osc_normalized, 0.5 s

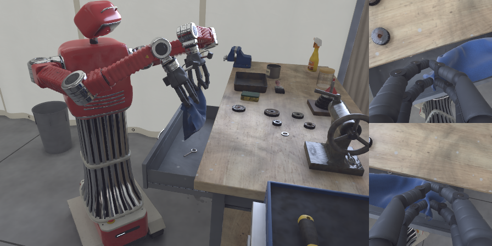R 583 212 316, 26 42 -87, 86 -52 1, 0, tips 18 -4 148, 18 6 149, -18 4 146, -18 -12 147. L 447 351 312, 31 15 -94, 45 -89 1, 0, tips 18 2 147, 18 -8 148, -18 -1 145, -18 15 146. Camera 1447 -352 744, -76 47 -45, 52 85 1

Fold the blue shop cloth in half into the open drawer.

[-0.197, 0.306, 0.487, 0.346, -0.202, -0.002, 1.00, 0.000, 0.000, 0.000, 0.000, 0.000, 0.000, 0.000, 0.000, 0.000, 0.000, 0.000, 0.000, -0.181, 0.319, 0.474, 0.007, 0.001, -0.004, 1.00, 0.000, 0.000, 0.000, 0.000, 0.000, 0.000, 0.000, 0.000, 0.000, 0.000, 0.000, 0.000]
